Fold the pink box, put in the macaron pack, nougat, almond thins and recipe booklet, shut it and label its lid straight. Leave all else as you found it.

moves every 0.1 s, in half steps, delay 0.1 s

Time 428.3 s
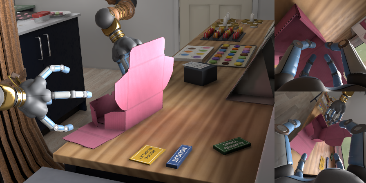C520 R431614552561532572579469447172t500403679i593500679m500594679r406500679e291559526 L496619618550581469547505588050t500535679i535500679m500465679r466500679e478561744

R485502506487498485500t500504500i494500500m500495500r505500500 L478476486498486528500
R483502504487498485500t500504500i494500500m500495500r505500500 L477478482499484527500e504500463
R482500505487496485500t500504500i494500500m500495500r505500500e484498509 L475480478500486527500
R481502504485496486500t500504500i494500500m500495500r505500500 L473484475499486530500
R479504505485496486500t500504500i494500500m500495500r505500500 L473488475499486530500
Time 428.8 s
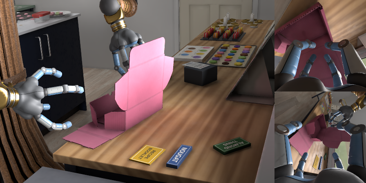C520 R426614553564532570574451454158t500409679i584500678m500587679r413500679e286561530 L490613613531591474531516594050t500535679i535500679m500465679r466500679e479562736

R479502505487498485500t500504500i494500500m500495500r505500500e481508518 L471488476498486528500
R479500505487498485500t500505500i494500500m500495500r506500500e483490504 L470488475498484528500
R479500505488496486500t500505500i494500500m500495500r506500500e488470489 L468492471498486528500
R479504505488498486500t500505500i494500500m500495500r506500500e490462482 L467498467498486528500
R479510505493502490500t500505500i494500500m500495500r505500500e490460482 L468506464498486528500
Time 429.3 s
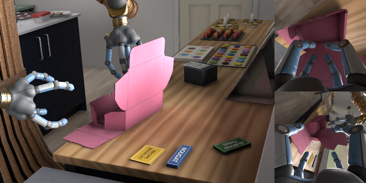C520 R421615553567531568567436463144t500416679i575500678m500580679r421500679e280559533 L480611605508597475512524596050t500535679i535500679m500465679r466500679e477566725

R476518504499506496500t500505500i494500500m500495500r505500500e491462484 L464512459498486528500
R474530508502508496500t500505500i495500500m500495500r505500500e492472489 L461520451497486527500
R472542509502510496500t500504500i495500500m500495500r505500500e495484493 L459528448497486527500
R470548506503510498500t500504500i495500500m500495500r505500500e498490497 L459536448498488526500
R471546503502508499500t500505500i495500500m500495500r505500500e499494498 L462542449499488523500
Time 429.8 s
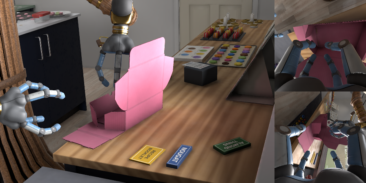C520 R414624555573528563561432459130t500423679i568500678m500573679r428500679e276550530 L469617591485595474491525596050t500535679i535500679m500465679r466500679e473571713

R476538504502506499500t500505500i495500500m500495500r505500500e502500499 L467538457495490518500
R482528505502504499500t500505500i495500500m500495500r505500500e503502498 L475528471496492512500
R490514507500502500500t500505500i495500500m500495500r505500500 L486514488497496507500
Rt500505500i495500500m500495500r505500500 L496502498
Rt500505500i496500500m500495500r505500500
